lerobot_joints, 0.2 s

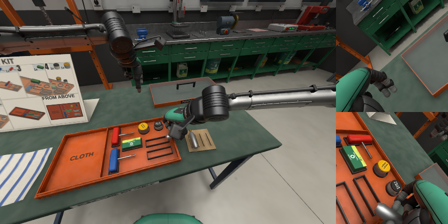R joints 115 47 -108 131 66 -52 52, 410 -21 911, -2 -1 -100, 74 68 -2, 9, tips 18 30 107, 18 63 108, 6 45 63, -10 42 56, -22 41 51. L joints 123 40 -103 102 72 -77 74, 577 121 1021, 0 1 -100, -98 -17 0, 50, tips 15 -15 124, 24 -79 125, 6 -79 125, -10 -41 66, -21 -39 60. Torso joints 211. Base. Head 0 34. Camera 159 0 1264, 72 0 -69, 0 -100 0
{"right_j1.pos": 114.8, "right_j2.pos": 46.7, "right_j3.pos": -108.3, "right_j4.pos": 130.6, "right_j5.pos": 65.7, "right_j6.pos": -52.1, "right_j7.pos": 51.7, "right_grip.pos": 9, "right_thumb_x.pos": 17.5, "right_thumb_y.pos": 30.3, "right_thumb_z.pos": 106.5, "right_index_x.pos": 17.8, "right_index_y.pos": 62.6, "right_index_z.pos": 107.9, "right_middle_x.pos": 6.4, "right_middle_y.pos": 45.3, "right_middle_z.pos": 62.7, "right_ring_x.pos": -10.1, "right_ring_y.pos": 42.5, "right_ring_z.pos": 56.0, "right_little_x.pos": -21.8, "right_little_y.pos": 41.4, "right_little_z.pos": 50.8, "left_j1.pos": 122.8, "left_j2.pos": 39.9, "left_j3.pos": -103.4, "left_j4.pos": 102.0, "left_j5.pos": 72.1, "left_j6.pos": -76.9, "left_j7.pos": 74.4, "left_grip.pos": 52, "left_thumb_x.pos": 15.2, "left_thumb_y.pos": -14.6, "left_thumb_z.pos": 124.5, "left_index_x.pos": 24.1, "left_index_y.pos": -79.2, "left_index_z.pos": 125.5, "left_middle_x.pos": 6.1, "left_middle_y.pos": -79.3, "left_middle_z.pos": 125.2, "left_ring_x.pos": -9.8, "left_ring_y.pos": -40.7, "left_ring_z.pos": 65.9, "left_little_x.pos": -21.5, "left_little_y.pos": -39.3, "left_little_z.pos": 59.5, "t1.pos": 210.9, "forward.pos": 0.0, "left.pos": 0.0, "turn_left.pos": 0.0, "pan.pos": 0.1, "tilt.pos": 34.3}

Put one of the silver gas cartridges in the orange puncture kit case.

{"right_j1.pos": 112.1, "right_j2.pos": 32.4, "right_j3.pos": -105.2, "right_j4.pos": 128.1, "right_j5.pos": 56.1, "right_j6.pos": -67.2, "right_j7.pos": 80.6, "right_grip.pos": 0, "right_thumb_x.pos": 17.6, "right_thumb_y.pos": 35.6, "right_thumb_z.pos": 103.9, "right_index_x.pos": 19.0, "right_index_y.pos": 55.4, "right_index_z.pos": 104.6, "right_middle_x.pos": 6.4, "right_middle_y.pos": 45.4, "right_middle_z.pos": 62.7, "right_ring_x.pos": -10.2, "right_ring_y.pos": 42.7, "right_ring_z.pos": 55.8, "right_little_x.pos": -21.4, "right_little_y.pos": 41.4, "right_little_z.pos": 50.7, "left_j1.pos": 123.0, "left_j2.pos": 40.0, "left_j3.pos": -103.3, "left_j4.pos": 102.2, "left_j5.pos": 72.1, "left_j6.pos": -77.0, "left_j7.pos": 74.3, "left_grip.pos": 51, "left_thumb_x.pos": 14.9, "left_thumb_y.pos": -14.4, "left_thumb_z.pos": 124.5, "left_index_x.pos": 24.1, "left_index_y.pos": -79.5, "left_index_z.pos": 125.5, "left_middle_x.pos": 6.6, "left_middle_y.pos": -79.3, "left_middle_z.pos": 125.3, "left_ring_x.pos": -9.8, "left_ring_y.pos": -40.7, "left_ring_z.pos": 66.1, "left_little_x.pos": -21.3, "left_little_y.pos": -39.4, "left_little_z.pos": 59.2, "t1.pos": 210.5, "forward.pos": 0.1, "left.pos": 0.0, "turn_left.pos": 0.0, "pan.pos": 0.1, "tilt.pos": 34.2}
